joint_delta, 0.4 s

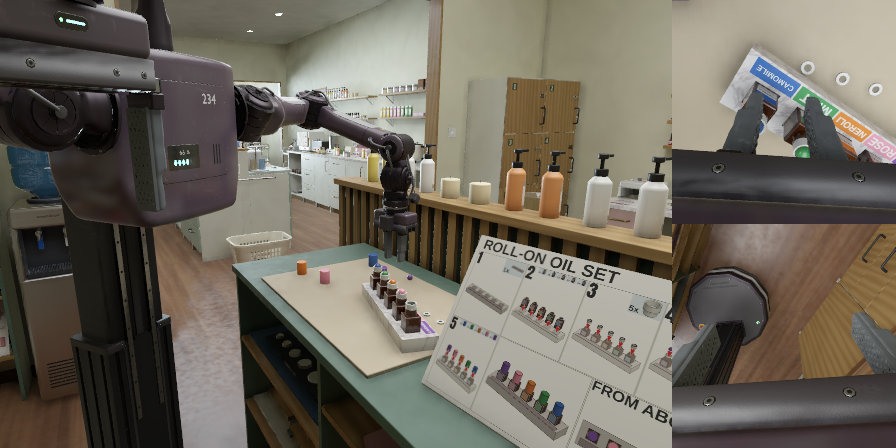R joints -5 132 15 106 -84 42 115, 402 -400 427, 0 0 -100, 0 -100 0, 110. L joints 52 96 -72 106 -70 -2 -14, 331 493 131, 0 0 -100, 92 -40 0, 34. Torso joints 859. Base. Camera 666 -571 478, -42 88 -23, 90 43 -1

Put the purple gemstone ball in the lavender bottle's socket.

L469475484319547547528500 B500500500
